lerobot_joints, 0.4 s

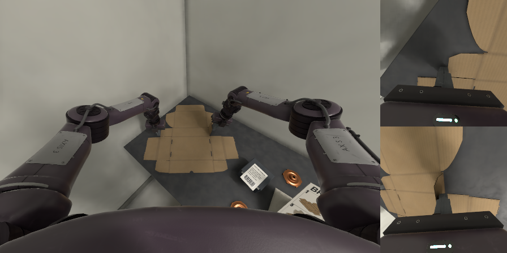R joints 80 24 -109 53 -55 23 -56, 602 -149 65, -1 34 -94, 1 -94 -34, 0. L joints 75 16 -111 41 -63 8 -59, 597 208 12, 0 1 -100, 1 -100 -1, 0. Torso joints 858. Base. Head 0 53. Camera 129 0 711, 60 0 -80, 0 -100 0
{"right_j1.pos": 79.6, "right_j2.pos": 23.8, "right_j3.pos": -109.0, "right_j4.pos": 52.6, "right_j5.pos": -54.9, "right_j6.pos": 22.7, "right_j7.pos": -56.3, "right_grip.pos": 0, "left_j1.pos": 74.7, "left_j2.pos": 16.0, "left_j3.pos": -110.6, "left_j4.pos": 41.1, "left_j5.pos": -62.6, "left_j6.pos": 7.7, "left_j7.pos": -59.5, "left_grip.pos": 0, "t1.pos": 858.0, "forward.pos": 0.0, "left.pos": 0.0, "turn_left.pos": 0.0, "pan.pos": 0.0, "tilt.pos": 52.8}

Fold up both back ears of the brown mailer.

{"right_j1.pos": 76.1, "right_j2.pos": 16.1, "right_j3.pos": -108.7, "right_j4.pos": 46.8, "right_j5.pos": -52.7, "right_j6.pos": 21.4, "right_j7.pos": -53.8, "right_grip.pos": 0, "left_j1.pos": 74.4, "left_j2.pos": 15.7, "left_j3.pos": -110.5, "left_j4.pos": 40.8, "left_j5.pos": -62.0, "left_j6.pos": 7.9, "left_j7.pos": -59.5, "left_grip.pos": 5, "t1.pos": 857.8, "forward.pos": 0.1, "left.pos": 0.2, "turn_left.pos": 0.0, "pan.pos": 0.0, "tilt.pos": 52.8}
